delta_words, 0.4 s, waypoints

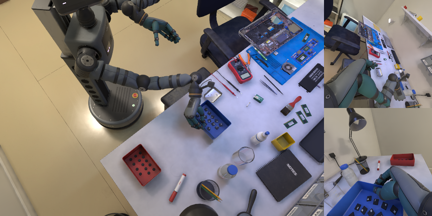R 188 918 290, 50 61 -61, -71 -12 -70, 0, tips 16 41 124, 21 53 126, 5 51 124, -13 48 122, -28 49 109. L 26 746 636, 43 27 -86, -81 -31 -50, 96, tips 15 12 123, 21 -106 124, 4 -106 125, -13 -107 122, -28 -104 102. Camera 1016, 0 92 38, 100 0 0

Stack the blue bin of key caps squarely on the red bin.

R left 53 up 11 near 32 tipaway 0t505537479i497475487m499492495r502493497 L right 0 tipaway 0
